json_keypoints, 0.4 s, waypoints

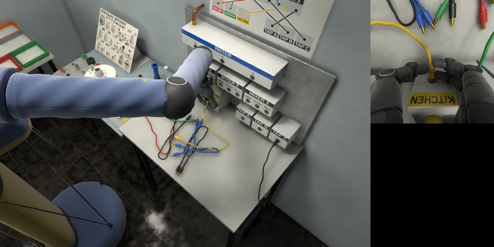R 903 -288 878, 18 -1 -98, 2 100 0, 6, tips 0 -17 159, 15 7 160, -15 15 160. Base. Camera 255 -969 1961, 35 49 -80, 76 -64 -6
{"arm": {"points": [880.5, -286.8, 996.2, 902.4, -300.8, 878.4, 902.9, -274.8, 878.2], "thumb": [0.0, -17.1, 158.5], "index": [15.2, 7.5, 160.3], "middle": [-15.2, 15.3, 160.5]}, "base": [0.0, 0.0, 0.000]}

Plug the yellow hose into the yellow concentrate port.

{"arm": {"points": [880.4, -288.4, 994.1, 902.1, -299.3, 876.2, 902.5, -279.3, 876.1], "thumb": [0.0, -9.1, 154.4], "index": [15.2, 1.8, 156.9], "middle": [-15.2, 9.3, 157.6]}, "base": [-0.6, 0.6, 0.000]}
